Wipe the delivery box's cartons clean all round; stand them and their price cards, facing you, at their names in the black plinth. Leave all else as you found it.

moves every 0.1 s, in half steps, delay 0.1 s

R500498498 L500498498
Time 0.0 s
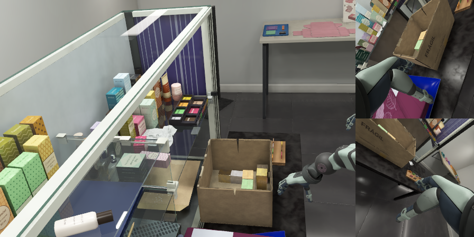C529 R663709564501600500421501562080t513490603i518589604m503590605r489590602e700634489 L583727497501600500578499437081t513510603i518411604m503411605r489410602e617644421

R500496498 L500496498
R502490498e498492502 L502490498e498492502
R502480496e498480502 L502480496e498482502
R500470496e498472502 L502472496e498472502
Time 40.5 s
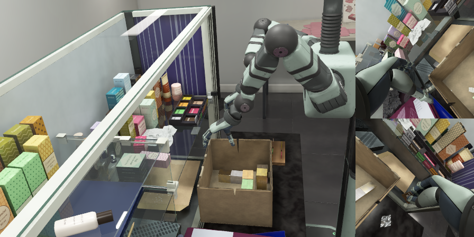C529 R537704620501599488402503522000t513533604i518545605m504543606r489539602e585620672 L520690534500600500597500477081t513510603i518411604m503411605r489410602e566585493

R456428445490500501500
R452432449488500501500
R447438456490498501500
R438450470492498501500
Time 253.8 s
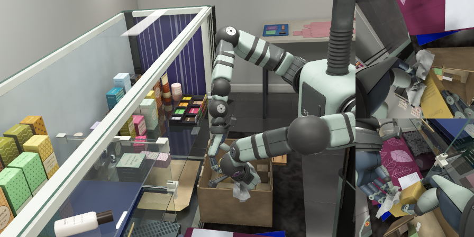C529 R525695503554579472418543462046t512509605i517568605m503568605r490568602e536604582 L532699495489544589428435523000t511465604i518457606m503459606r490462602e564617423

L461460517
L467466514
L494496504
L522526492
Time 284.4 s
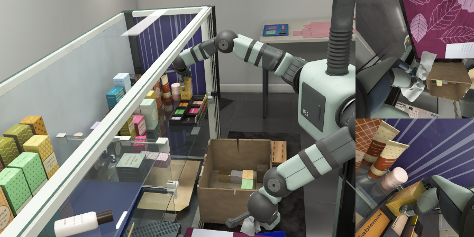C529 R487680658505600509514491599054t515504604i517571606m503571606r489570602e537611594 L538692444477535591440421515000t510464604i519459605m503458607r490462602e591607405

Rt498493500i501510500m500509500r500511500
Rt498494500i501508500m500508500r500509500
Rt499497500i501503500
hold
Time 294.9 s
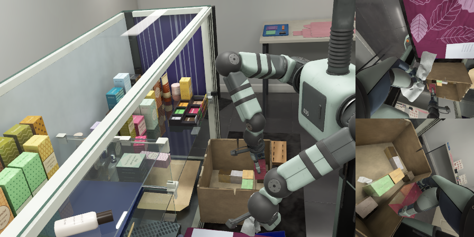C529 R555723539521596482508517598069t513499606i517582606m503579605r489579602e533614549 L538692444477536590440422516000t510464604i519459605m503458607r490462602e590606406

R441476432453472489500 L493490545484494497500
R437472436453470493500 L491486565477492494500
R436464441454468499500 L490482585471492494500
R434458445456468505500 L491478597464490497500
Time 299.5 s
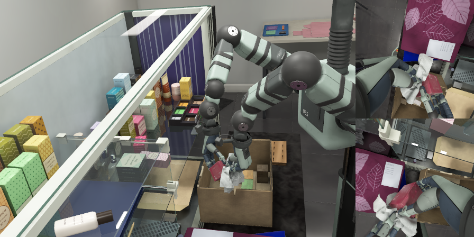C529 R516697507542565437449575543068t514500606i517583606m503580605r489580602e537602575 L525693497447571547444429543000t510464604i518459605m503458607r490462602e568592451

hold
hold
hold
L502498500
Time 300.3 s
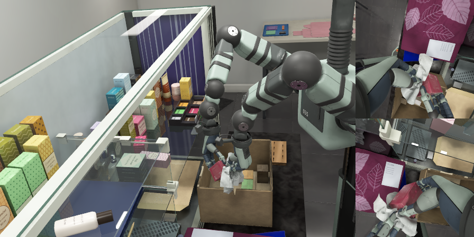C529 R516697507543565437449575542068t514500606i517582606m503580605r489579602e537602575 L525692497447571547444429543000t510464604i518459605m503458607r490462602e568591451

hold
hold
hold
hold
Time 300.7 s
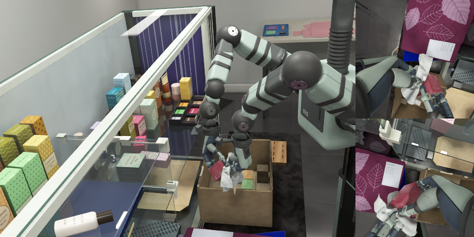C529 R516697507543564436449575542068t514500606i517582606m503580605r489579602e537602575 L525692497447570547444429543000t510464604i518459605m503458607r490462602e568591451

hold
L489498491502500498500
L479498484
R502498500 L496504494
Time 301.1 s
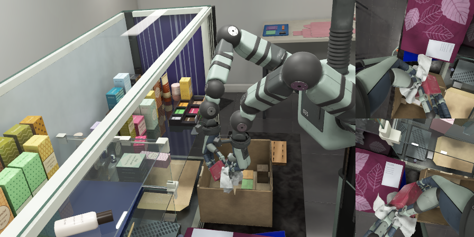C529 R516697507542565436449575542068t514500606i517583606m503580605r489579602e537602575 L523692496448571548443430542000t510464604i518459605m503458607r490462602e568592449

L519508513
L532508522
L530506522
L506500506
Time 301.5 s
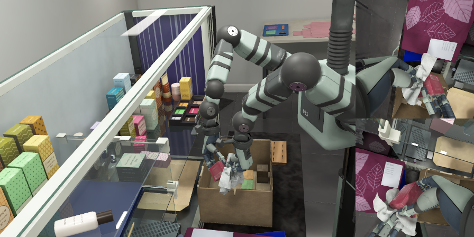C529 R516697507542565437449575542068t513501606i518583606m503580605r489580602e537601575 L527693499448571547443429542000t510464604i518459605m503458607r490462602e568592451

L483496487
L472494478
L474494480
L496498496
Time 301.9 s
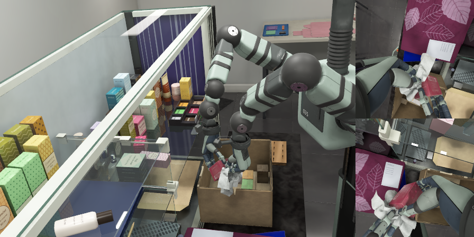C529 R516697507542565437449575542068t514500606i517583606m503580605r489580602e537601575 L523692495448571548443430542000t510464604i518459605m503458607r490462602e568592449

L519502515
L530504526
L528506524
L504502506
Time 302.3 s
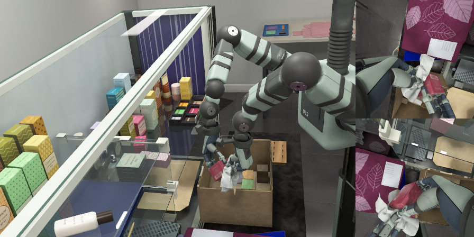C529 R516697507542565437449575542068t513501606i518583606m503580605r489580602e537601575 L527693499448571547443429542000t510464604i518459605m503458607r490462602e568592451

L481496487
L470492478
L474490478
L493482480
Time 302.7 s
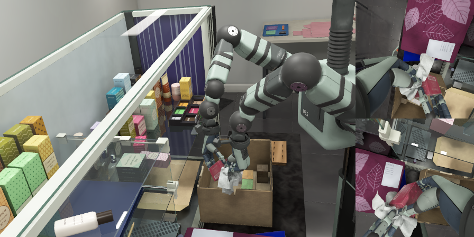C529 R516697507542565437449575542068t514500606i518583606m503580605r489579602e537601575 L522692495448571548443430542000t510464604i518459605m503458607r490462602e568592449

R506498500500496502500 L513474483502500498500
R512496497495474512500 L525480486511506489500
R517494491490452523500 L529492488523514482500
R519494489488442529500 L529500486529518480500
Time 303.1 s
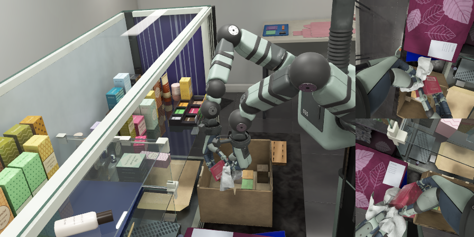C529 R518696506548566443436571528068t514500606i518582606m503580605r489579602e538600575 L526688493456570556440430539000t510464604i518459605m503458607r490462602e571591441

R519494487488440529500 L525502486531518480500
R519494487488440529500 L510508499533520484500
R521494490488440529500 L493514511533522486500
R521492490488440529500 L480514507531522490500
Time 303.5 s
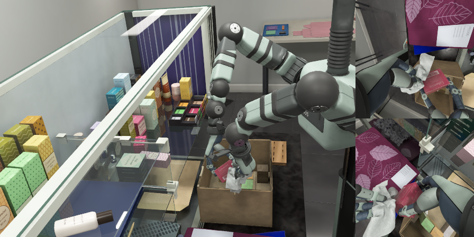C529 R523695504555574461417555487068t514500606i518582606m503580605r489579602e539599575 L529689493475558577436430532000t510463604i518459605m503458607r490462602e570600431

R519492491490444527500 L478510500530522494500
R514494495493466517500 L488504497520514499500
hold
L504498500
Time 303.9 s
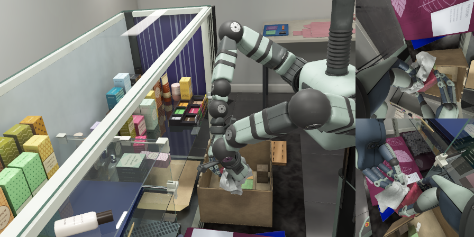C529 R525695503554579472418543462068t514500606i518582606m503580605r489579602e540598576 L526690493485547587437427528000t510463604i518459605m503458607r490462602e567606428

R504498502500500500500
hold
hold
hold
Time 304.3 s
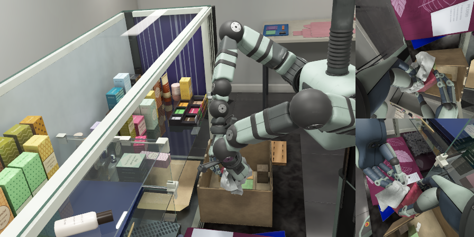C529 R525695503554579472418543462068t514500606i518582606m503580605r489579602e540598576 L526690493485547587437427528000t510463604i518459605m503458607r490462602e567606428

hold
hold
R502498502 L504500502
L502500504
L501502508500500498500
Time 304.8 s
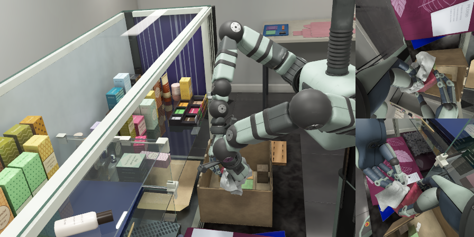C529 R525695503554579472418543462068t514500606i518582606m503580605r489579602e540598576 L526691493485547587437427528000t510463604i518459605m503458607r490462602e567606428

L501504510
L503504510
L503504510
L503504510
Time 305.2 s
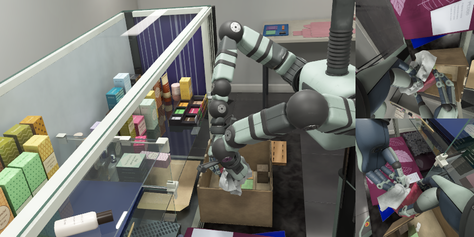C529 R525695503554579472418543462068t514500606i518582606m503580605r489579602e540598576 L526692495485547587436428528000t510463604i518459605m503458607r490462602e566607429

L501504510
L501504508
L501504510
R502498500 L502498500
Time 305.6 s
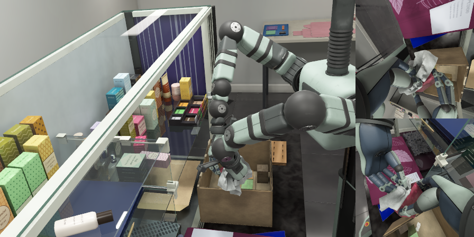C529 R525695503554579472418543463068t512500606i517582606m503580605r489580602e540598576 L525693497485547587436428528000t510463604i518459605m503458607r490462602e565607430

hold
hold
hold
Rt502530499
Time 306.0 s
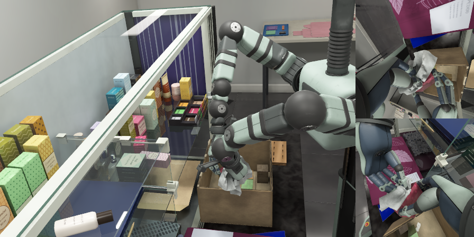C529 R525695503554579472418543462068t513500606i517582606m503580605r489579602e540598576 L526692496485547587436428528000t510463604i518459605m503458607r490462602e565607430

hold
hold
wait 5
L494510494
L485522489
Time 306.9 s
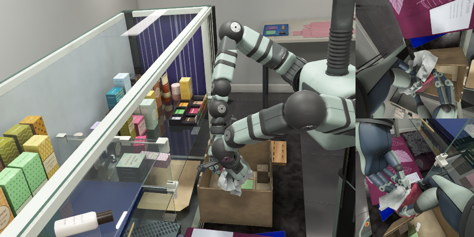C529 R525695503554579472418543462068t514500606i517582606m503580605r489579602e540598576 L525693496485547587437428528000t510463604i518459605m503458607r490462602e565608430

L481526487498500502500
L485522489
L508508499
L531494512
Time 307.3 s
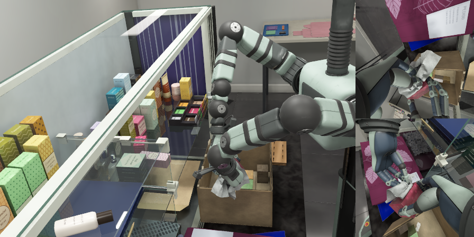C529 R525695503554579472418543463068t514500606i517582606m503579605r489579602e540598576 L522698493485547587437428529000t510463604i518459605m503458607r490462602e563610431

L543486517
L547484519
Rt503530499i499485502 L545484519
L537488517
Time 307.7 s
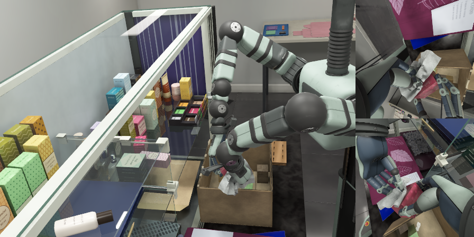C529 R525695503554579472418543462068t512500606i517582606m502579605r489579602e540598576 L530695496485548587437428529000t510463604i518459605m503458607r490462602e566607428

L510500505
Rt505530499 L481512491
L467518486
L463520485
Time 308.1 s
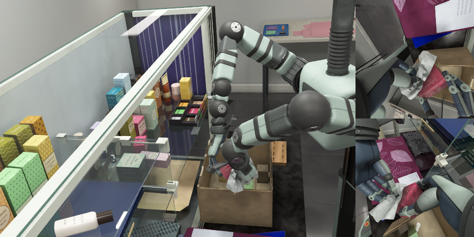C529 R525695503554579472418543462068t513500606i517582606m502579605r489579602e540598576 L530696496485548587437428529000t510463604i518459605m503458607r490462602e565608429

L465518485
L471514488
L496500502
L523482516
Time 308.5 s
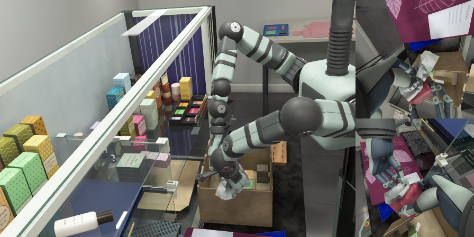C529 R525695503554579472418543463068t515500606i516582606m502579605r489578602e540598576 L523700493485547587437428529000t510463604i518459605m503458607r490462602e563611430

L534474522
Rt501530499 L536472523
L536472523
L530476522
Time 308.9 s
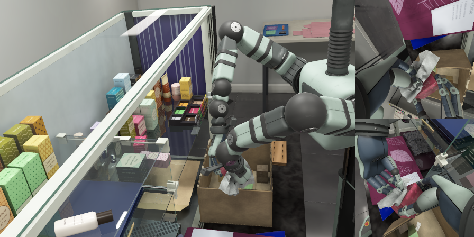C529 R525695503554579472418543462068t514500606i517582606m502579605r489579602e540598576 L530694496485548587437428529000t510463604i518459605m503458607r490462602e566606428

L505490510
L476504496
L461512491
L459512489
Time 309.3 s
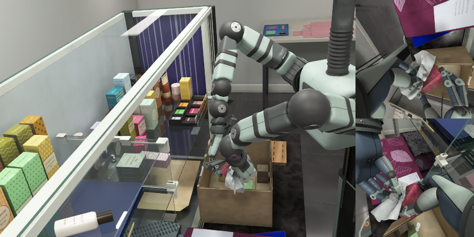C529 R525695503554579472418543462068t513500606i517582606m502579605r489579602e540598576 L528693497485548587437428529000t510463604i518459605m503458607r490462602e565607430

L461512489
L465510487
L482498477
R506496500500496504500 L502486470504500500500
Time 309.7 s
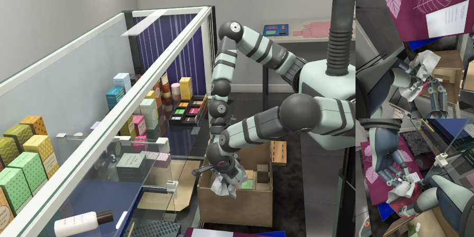C529 R525695503554579472418543462068t515500606i516582606m502579605r489579602e540598576 L520696493485547587437428529000t510463604i518459605m503458607r490462602e563610431

R518492495497472520500 L525494464516504501500
R529486490493446537500 L543510463530510502500
R533484488491434545500t500530498i501486502m501490500r499496500 L552518464536514503500
R535484487491432547500 L548518468537518507500
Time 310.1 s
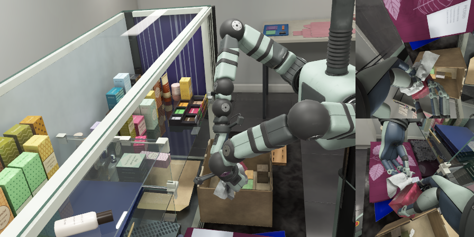C529 R529693502544588483425526439068t515500606i516582606m502579605r489578602e542595575 L526695486489533594439424520000t510463604i518459605m503458607r490462602e568614420

R535484489491434547500 L535510487533520512500
R536484493489434547500 L524502504527524514500
R534486496489432547500t499530499 L517496507523526516500
R532488496491436543500 L510492503519526519500
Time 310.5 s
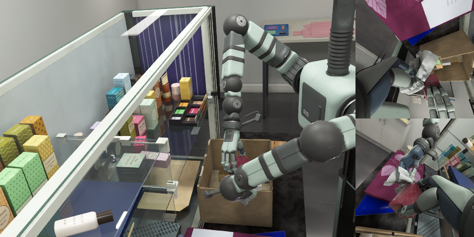C529 R535690499516598492461499408068t515500605i517582606m503579605r489578602e544592575 L533697483504510599448415510000t510463604i518459605m503458607r490462602e569620416

R520492497496462526500t499530498i500484501m501489499r501495500 L506494502511516513500
R508496499
R504498500500498500500
hold
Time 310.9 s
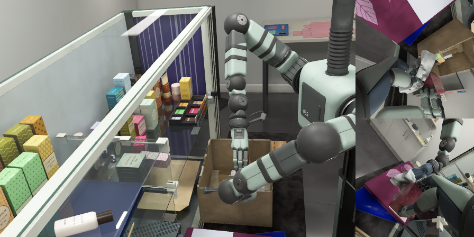C529 R538689499501600492485492401067t515499605i517580606m503578605r489578602e545592575 L534696483513503599456411509000t510463604i518459605m503458607r490462602e569620416

hold
R502498504
hold
hold
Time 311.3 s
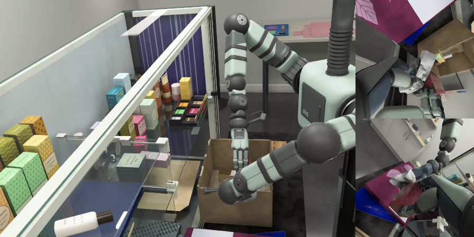C529 R538689499502600492485492401067t515500605i517579606m503578605r489578602e545592576 L534696483513503599456411509000t510463604i518459605m503458607r490462602e569620416

hold
L502498504
L502498506
L503500508
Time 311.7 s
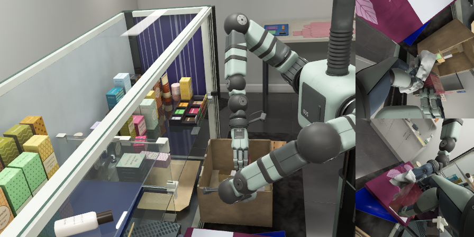C529 R538689499502600492485492401067t515500605i517579606m503578605r489578602e545592576 L534695484513503599456411509000t510463604i518459605m503458607r490462602e569620416

L503500512498502500500
L503498512
L503498512500500500500
L505500512
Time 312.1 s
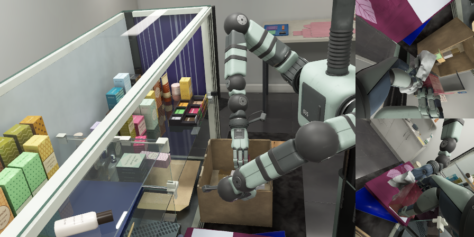C529 R538689499502600492485492401067t515500605i517579606m503578605r489578602e545592576 L534696486513504599456411509000t510463604i518459605m503458607r490462602e568620417

L505500512
L503498512
L503500512
L502498500
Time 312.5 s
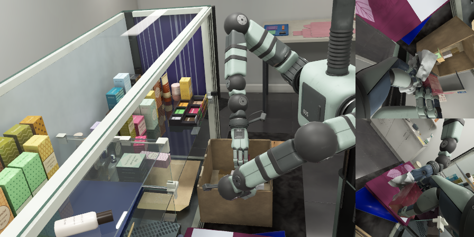C529 R538689499502600492485492401067t514499605i517579606m503578605r489578602e545591576 L535696488513504599455411509000t510463604i518459605m503458607r490462602e567621417

hold
hold
hold
hold
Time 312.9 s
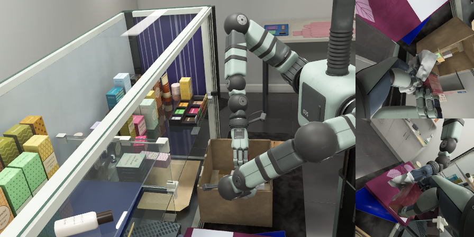C529 R538689499502600492485492401067t514499605i517579606m503578605r489578602e545592576 L535696487513504599456411509000t510463604i518459605m503458607r490462602e568621417

hold
hold
hold
hold
